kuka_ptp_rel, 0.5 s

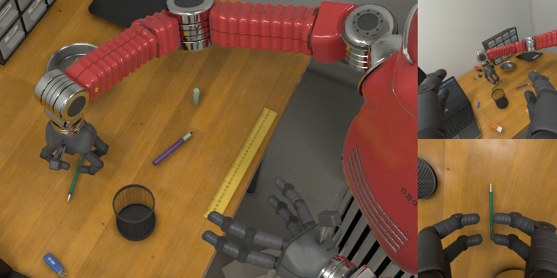R joints 78 40 -61 76 -108 101 -118, 624 -305 65, 2 2 -100, 85 -52 1, 18, tips 18 -18 130, 18 16 130, -18 16 130, -18 -16 130. L joints 55 26 -12 142 -106 78 -99, 412 35 380, 42 -89 -18, -85 -32 -41, 126, tips 18 74 147, 18 -74 147, -18 -74 147, -18 74 147. Torso joints 354. Camera 643 386 1257, -21 -47 -86, -94 34 4

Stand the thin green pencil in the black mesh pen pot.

R: PTP_REL {A1 -1.62, A2 -1.44, A3 -1.35, A4 -3.16, A5 -0.92, A6 -2.47, A7 -2.13}
R: GRIP(18.9)
L: PTP_REL {A1 -0.03, A2 0.00, A3 0.00, A4 -0.04, A5 0.01, A6 -0.02, A7 -0.05}
